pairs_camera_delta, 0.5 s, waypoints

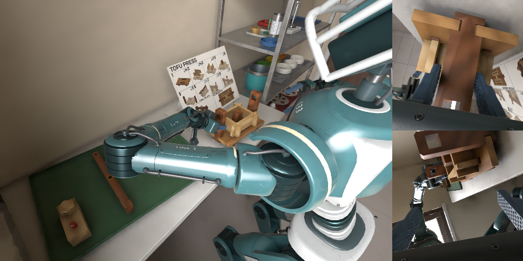R 416 -131 932, -90 43 -7, 25 64 72, 110. L 95 -26 863, 60 8 79, -67 -49 56, 47. Base. Camera 1448, 3 -76 -64

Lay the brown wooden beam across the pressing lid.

R: position x=+0 y=+0 z=+0 rotation rx=+0.1 ry=+0.0 rz=+0.0 | L: position x=+0 y=+0 z=+1 rotation rx=+0.2 ry=+0.1 rz=-0.2 grip=+17 | base forward=+0 left=+0 turn_left=+0.0
